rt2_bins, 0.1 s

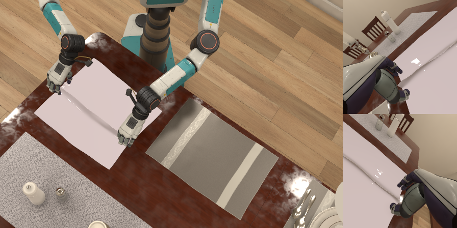R 381 -474 45, 0 0 -100, 69 -72 0, 49, tips 15 16 122, 21 79 123, 4 79 123, -13 80 119, -28 82 106. L 628 -238 47, 0 0 -100, -69 72 0, 48, tips 15 -16 122, 21 -78 123, 4 -79 123, -12 -79 119, -27 -81 107. Camera 1191 -333 1557, -38 18 -91, 17 98 12

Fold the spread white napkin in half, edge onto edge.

0 128 128 124 128 128 128 121 128 128 128 128 128 128 128 128 128 128 128 128 128 128 128 128 128 124 128 128 128 124 128 128 128 128 128 128 128 128 128 128 128 128 128 128 128
